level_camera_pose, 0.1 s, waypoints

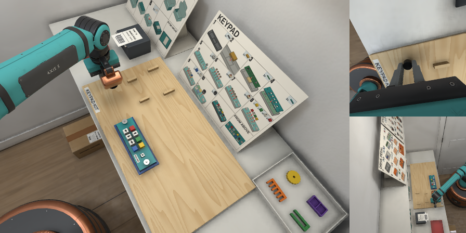R -218 673 524, 0 100 0, 86 0 51, 23. Camera 721, 6 87 48, 100 -7 0
R445668381500600500586500551023

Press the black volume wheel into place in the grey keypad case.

R448658374500600500586500551000
